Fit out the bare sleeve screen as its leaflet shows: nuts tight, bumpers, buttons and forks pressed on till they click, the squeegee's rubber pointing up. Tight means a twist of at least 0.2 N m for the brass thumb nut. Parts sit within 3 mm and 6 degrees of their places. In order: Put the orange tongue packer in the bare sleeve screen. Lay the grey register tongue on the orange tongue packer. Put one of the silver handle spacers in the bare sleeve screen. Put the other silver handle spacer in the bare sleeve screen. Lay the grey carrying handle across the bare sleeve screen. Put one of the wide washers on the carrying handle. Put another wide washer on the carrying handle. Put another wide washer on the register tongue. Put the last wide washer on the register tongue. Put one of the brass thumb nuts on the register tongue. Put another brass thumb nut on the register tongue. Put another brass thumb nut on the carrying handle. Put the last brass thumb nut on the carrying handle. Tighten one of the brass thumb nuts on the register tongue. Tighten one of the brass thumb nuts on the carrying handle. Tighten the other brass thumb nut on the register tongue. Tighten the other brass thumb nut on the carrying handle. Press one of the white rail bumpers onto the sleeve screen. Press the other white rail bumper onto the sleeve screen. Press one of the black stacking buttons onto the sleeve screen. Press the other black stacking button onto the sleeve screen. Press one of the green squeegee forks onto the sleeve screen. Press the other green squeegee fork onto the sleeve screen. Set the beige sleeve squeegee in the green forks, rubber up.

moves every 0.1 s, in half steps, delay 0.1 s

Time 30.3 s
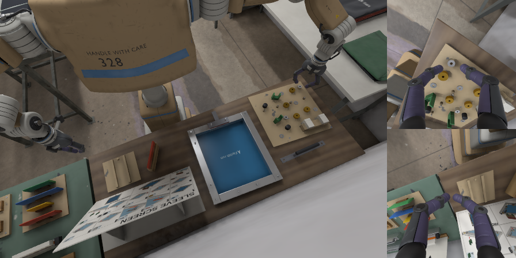C566 R377670308500600500600500500004t500489646i500510646e327588311 L621699397500600500582500443034t500526646i500475647e580594414

L496524503t500495500i500505500
L496522503t500495500i500506500
L496514503t500495500i500505500
Lt500495500i500505500
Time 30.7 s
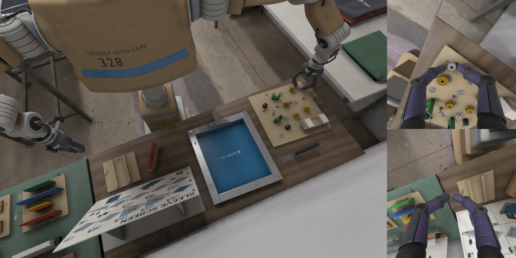C566 R377670308500600500600500500004t500489646i500510646e327588311 L621704397500600500582500443021t500519646i500481647e581595411

L497498501t500495500i500506500
Lt500495500i500506500
Lt500497499i500505498
Lt500493497i500511495
